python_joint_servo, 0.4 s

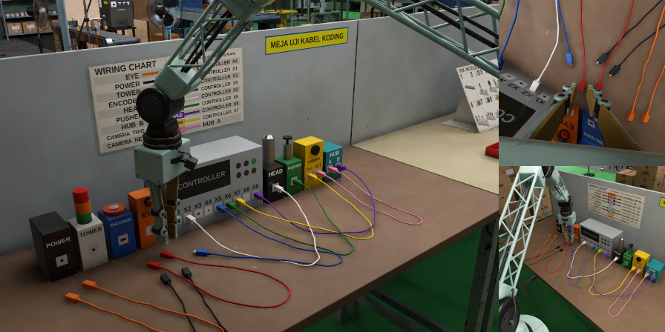R joints 56 56 82 -1 39 8, 544 -775 924, 2 -4 -100, 90 44 0, 27. Torso joints 230. Base. Camera 1041 232 1540, -56 -74 -37, -79 61 -2
arm.servo_j([0.983, 0.982, 1.429, -0.010, 0.681, 0.145])
arm.gripper.move(0.027)
torso.move(0.230)
base.move(0.000, 0.000, 0.000)

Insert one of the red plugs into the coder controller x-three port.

arm.servo_j([0.983, 1.020, 1.453, -0.011, 0.618, 0.147])
